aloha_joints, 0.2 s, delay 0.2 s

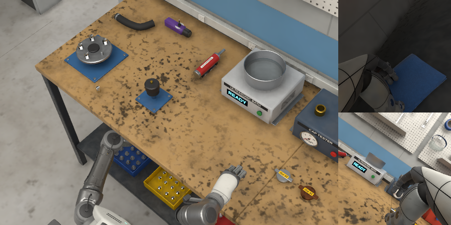R joints 139 80 -54 91 88 -97 42, 446 -311 1030, 58 9 -81, 81 7 59, 47, tips 13 19 134, 25 82 135, 6 83 135, -11 84 131. L joints 85 50 -95 73 101 -32 1, 816 221 259, 0 -1 -100, -80 60 -1, 48, tips 13 -18 134, 25 -83 135, 6 -83 135, -11 -83 131. Torso joints 43. Camera -254 -811 2597, 40 45 -80, 68 -73 -7
[1.480, 0.868, -1.663, 1.275, 1.768, -0.566, 0.021, 0.46, 0.013, -0.018, 0.134, 0.025, -0.083, 0.135, 0.006, -0.083, 0.135, -0.011, -0.083, 0.131, 2.426, 1.390, -0.947, 1.587, 1.535, -1.696, 0.729, 0.45, 0.013, 0.019, 0.134, 0.025, 0.082, 0.135, 0.006, 0.083, 0.135, -0.011, 0.084, 0.131, 0.043]

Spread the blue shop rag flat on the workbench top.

[1.450, 0.828, -1.649, 1.221, 1.770, -0.567, -0.009, 0.46, 0.013, -0.018, 0.134, 0.025, -0.083, 0.135, 0.006, -0.083, 0.135, -0.011, -0.083, 0.131, 2.426, 1.390, -0.947, 1.587, 1.535, -1.695, 0.729, 0.45, 0.013, 0.019, 0.134, 0.025, 0.082, 0.135, 0.006, 0.083, 0.135, -0.011, 0.083, 0.131, 0.043]
